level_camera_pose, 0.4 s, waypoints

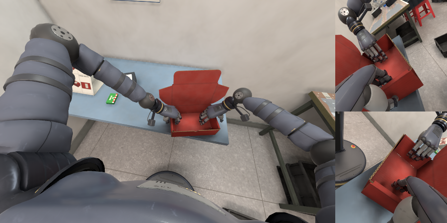R 262 582 334, 13 99 1, -99 13 -5, 96, tips 15 -12 123, 21 106 124, 4 106 125, -12 107 121, -28 104 102. L 26 567 319, 7 100 1, -100 7 -6, 22, tips 15 -33 122, 21 -69 125, 4 -70 125, -12 -71 121, -27 -70 109. Base. Camera 1407, 0 82 58, 100 0 0
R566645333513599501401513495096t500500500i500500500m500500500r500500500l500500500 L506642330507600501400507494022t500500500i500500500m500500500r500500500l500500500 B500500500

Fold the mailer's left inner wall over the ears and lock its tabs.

R566647333516599500401516495096m500503501 L507642330507600500400507494004t502481493i500513497m500508498r500505499l500504500
